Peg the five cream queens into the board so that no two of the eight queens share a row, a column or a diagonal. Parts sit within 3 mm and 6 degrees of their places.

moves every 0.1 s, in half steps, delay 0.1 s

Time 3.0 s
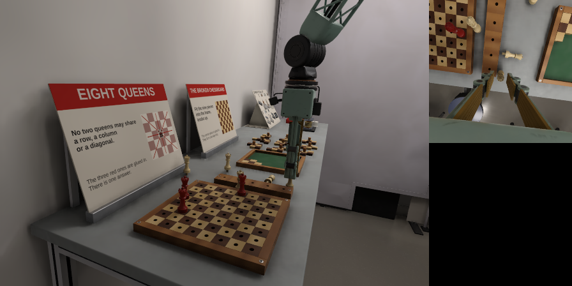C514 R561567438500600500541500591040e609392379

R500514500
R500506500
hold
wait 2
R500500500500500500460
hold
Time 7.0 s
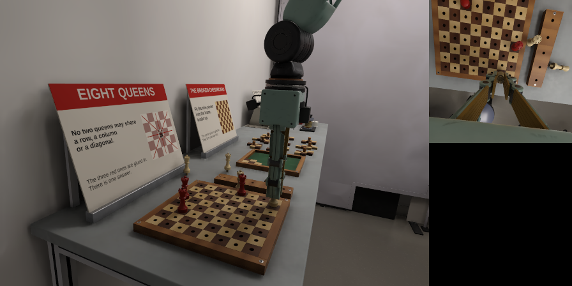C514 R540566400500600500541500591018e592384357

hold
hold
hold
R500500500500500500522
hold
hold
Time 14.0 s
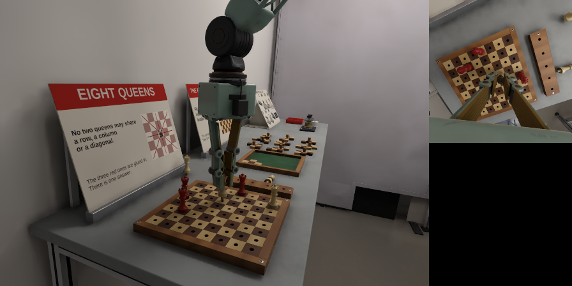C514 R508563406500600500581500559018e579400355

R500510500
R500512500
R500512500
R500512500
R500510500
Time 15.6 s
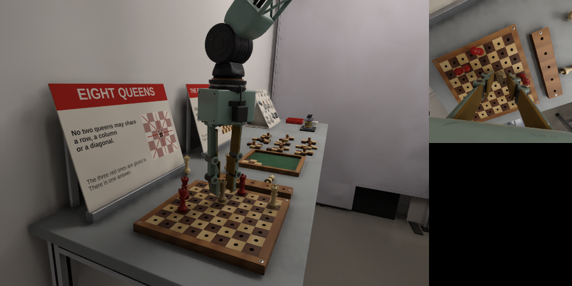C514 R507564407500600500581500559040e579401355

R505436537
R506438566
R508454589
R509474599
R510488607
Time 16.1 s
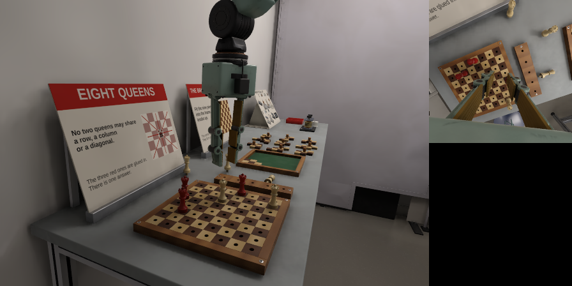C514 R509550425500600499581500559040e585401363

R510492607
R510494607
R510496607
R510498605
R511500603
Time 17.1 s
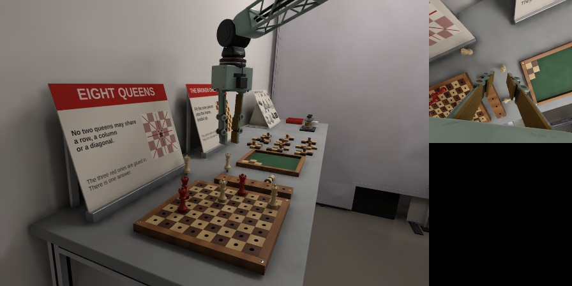C514 R514552475501600498581501559040e591444389

R500534511
R499522503
R498512501
hold
hold
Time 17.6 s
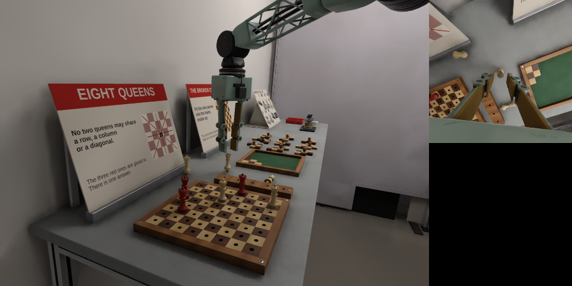C514 R514558476500600499581500559040e590448390

hold
R500506500
R500524500
R501546502
R501550502
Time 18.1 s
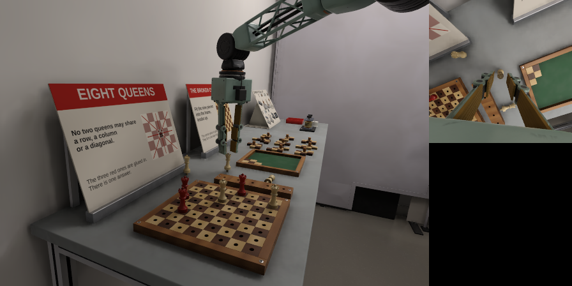C514 R514563476500600500581500559040e590451390

R500538500
R498522501
R498514501
hold
hold
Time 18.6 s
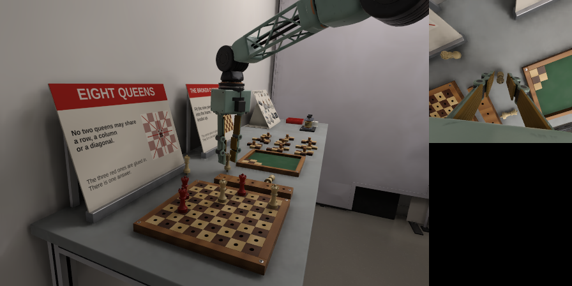C514 R514569476500600500581500559040e590455391

hold
hold
R500500500500500500460
hold
hold
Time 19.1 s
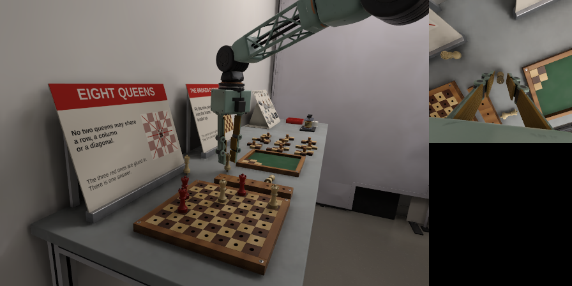C514 R514569476500600500581500559034e590454391

hold
hold
hold
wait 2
R501482497
R502462493
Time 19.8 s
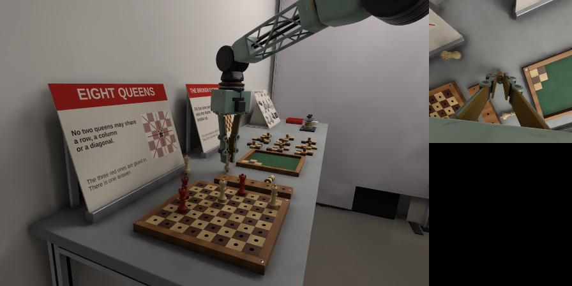C514 R514569476500600500581500559018e590453390

R502446478
R503450463
R506456447
R505462434
R505468423
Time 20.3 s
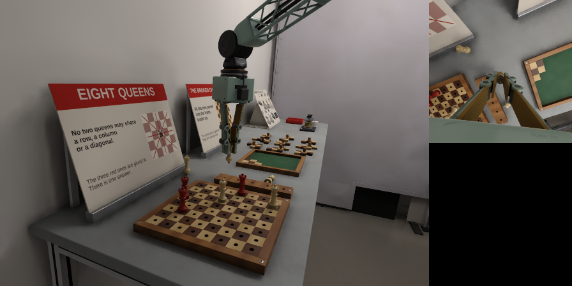C514 R515557466499600501581500559018e591427384

R508472418
R508474412
R507474405
R509474405
R509474405
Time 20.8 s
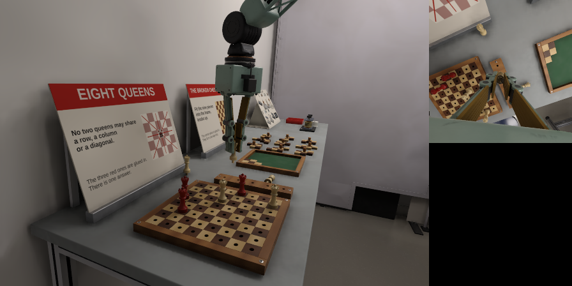C514 R517549442499600502581500559018e591401370

R508474403
R508474403
R508474403
R507474404
R507476404
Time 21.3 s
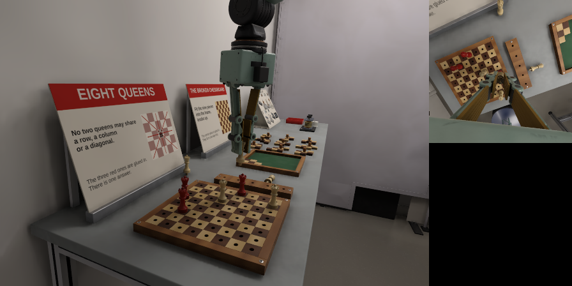C514 R520543418499600502581500559018e592385357

R507480404
R508492403
R507510405
R505542421
R504568441
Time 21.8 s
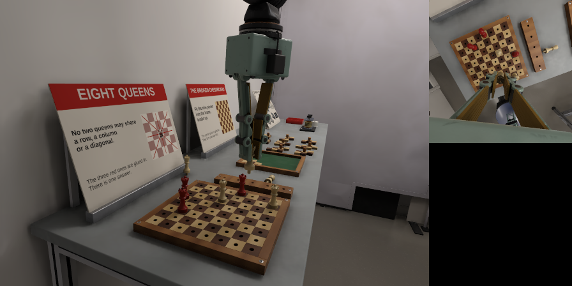C514 R522541389499600501581500559018e590373341

R503580467
R501574485
R500554496
R499536498
R500518500
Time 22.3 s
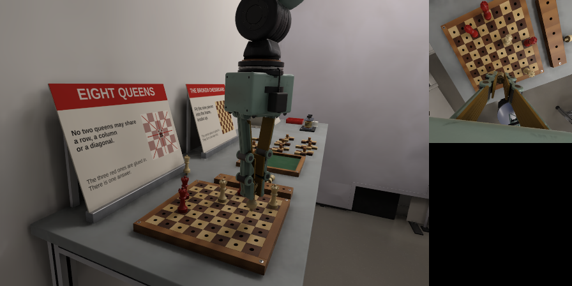C514 R523559382501600500581500559018e584382342

R500510500
hold
hold
hold
R500502500
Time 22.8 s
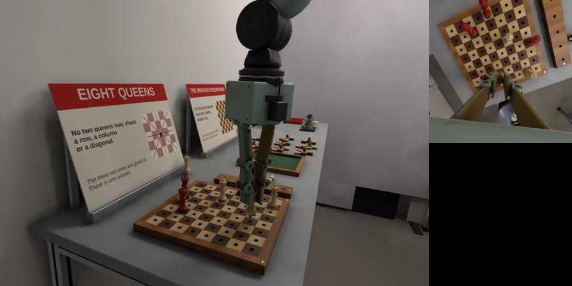C514 R523561382500600500581500559018e583383343

R499506503
R499510503
R500512500
R500512500
R500512500
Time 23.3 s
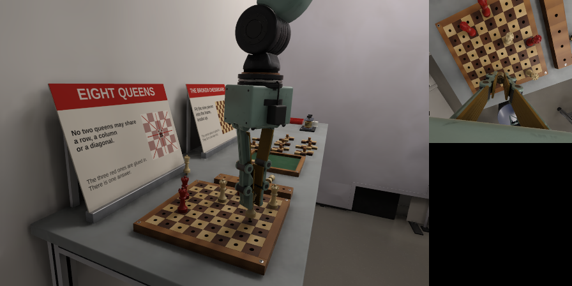C514 R523564382500600500581500559018e582385344

R500512500
R500510500
R500510500
hold
hold
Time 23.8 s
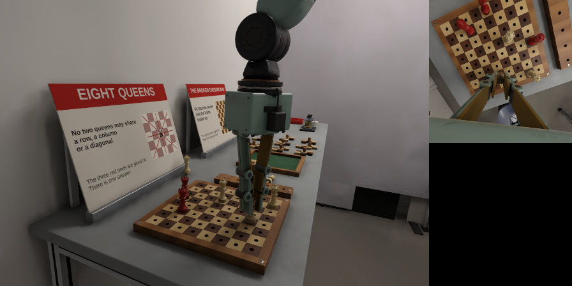C514 R523567382500600500581500559018e581387345

hold
hold
R500500500500500500522
hold
hold
hold
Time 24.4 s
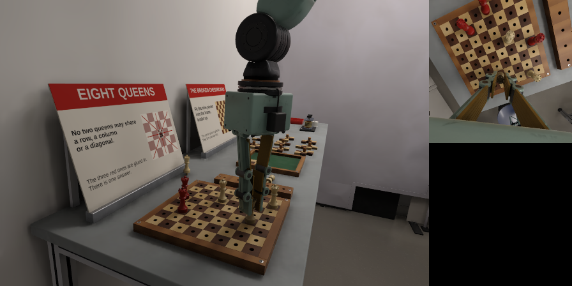C514 R523567382500600500581500559032e581387345

hold
hold
R498498501
R499478503
R496454506
R485438529501498502500
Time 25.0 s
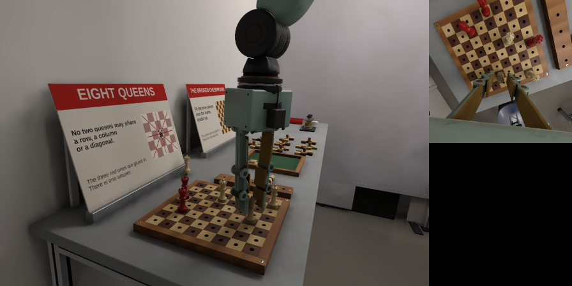C514 R522561383500600500581500559040e583384344

R470438556501496502500
R455456581501496502500
R449476592503496501500
R448494596503496501500
R448500596503494501500
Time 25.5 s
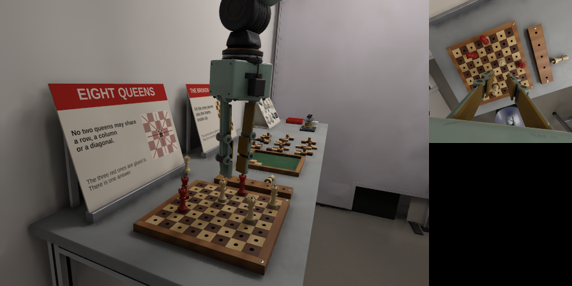C514 R512551401499600501579500562040e585385349

R447500597503494503500
R447502597506496504500
R448502596507496506500
R448502594507494508500
R448502594507494508500
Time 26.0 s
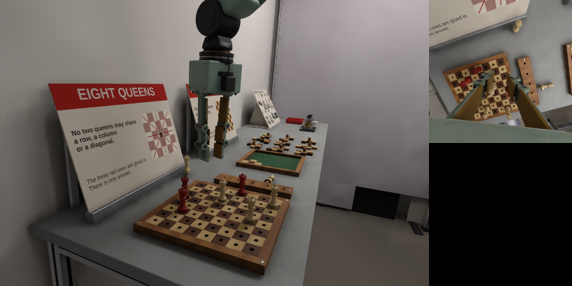C514 R496550430498600502575501566040e580410363

R449502592509494507500
R450504589510494509500
R454506583510494509500
R459508577512496510500
R458512571512496510500
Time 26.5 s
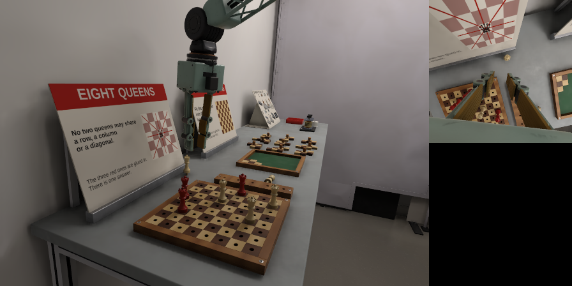C514 R484550453493600507572500570040e577436373

R465514560510496509500
R470522550509496507500
R480530533
R489532517
R495526508504500505500
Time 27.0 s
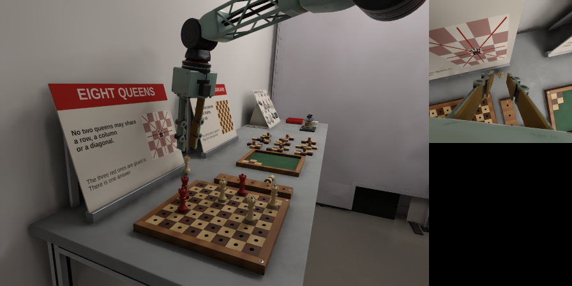C514 R478554463489599511570500572040e576456376

R499514503
hold
R498502501
hold
hold
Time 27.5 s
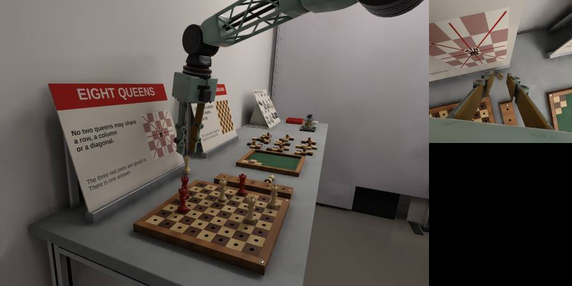C514 R478557464487598512570500572040e576454376

R500482500
R500468500500496500500
R500464500500488500500
R498482501499480498500
R498506501499478498500
